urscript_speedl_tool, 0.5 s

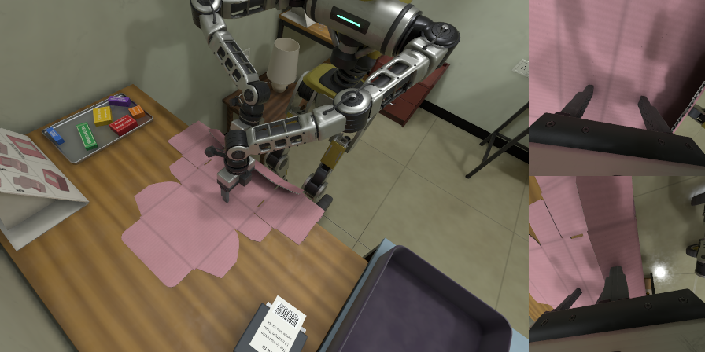R -8 672 567, -17 96 -21, 61 28 74, 0. L -14 705 437, 0 100 0, 63 0 78, 80. Base. Camera 1500, 9 82 57, 99 -11 0

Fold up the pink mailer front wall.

speedl(in_tool([-0.001, 0.075, -0.068, 0.02, 0.00, -0.01]), a=5) # right
rq_move(255) # right
speedl(in_tool([0.000, 0.000, 0.000, 0.00, 0.00, 0.00]), a=5) # left
rq_move(70) # left
set_base([0.000, 0.000, 0.000])
